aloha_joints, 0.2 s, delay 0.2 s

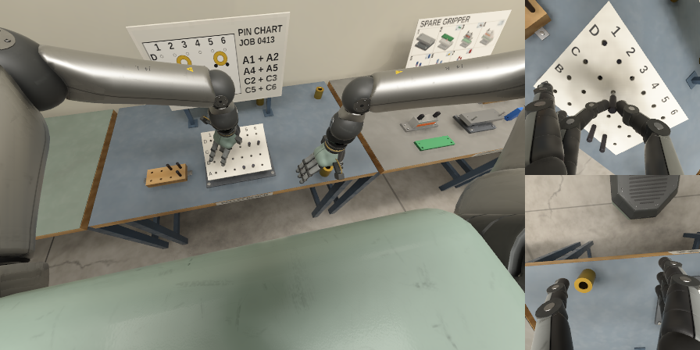R joints 108 57 -125 127 -68 -4 66, 401 -285 944, 0 0 -100, 0 100 0, 126, tips 0 -75 145, 23 74 147, 0 74 147, -23 74 147. L joints 100 10 -114 97 -67 -13 -48, 573 21 965, 35 4 -94, 68 -70 23, 7, tips 0 13 145, 23 -89 140, 0 -11 147, -23 -77 145. Torso joints 803. Base. Camera 120 -15 1511, 48 -9 -87, -20 -98 0
[1.750, 0.173, -1.989, 1.684, -1.177, -0.228, -0.838, 0.06, 0.000, 0.013, 0.145, 0.023, -0.089, 0.140, 0.000, -0.011, 0.147, -0.023, -0.077, 0.145, 1.881, 0.995, -2.189, 2.214, -1.186, -0.075, 1.152, 1.00, 0.000, -0.075, 0.145, 0.023, 0.074, 0.147, 0.000, 0.074, 0.147, -0.023, 0.074, 0.147, 0.803, 0.000, 0.000, 0.000]

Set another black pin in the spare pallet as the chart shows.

[1.750, 0.177, -1.989, 1.684, -1.176, -0.228, -0.842, 0.00, 0.000, 0.006, 0.142, 0.023, -0.089, 0.140, 0.000, -0.001, 0.142, -0.023, -0.077, 0.145, 1.880, 0.995, -2.189, 2.213, -1.186, -0.074, 1.152, 1.00, 0.000, -0.075, 0.145, 0.023, 0.074, 0.147, 0.000, 0.074, 0.147, -0.023, 0.074, 0.147, 0.803, 0.000, 0.000, 0.000]
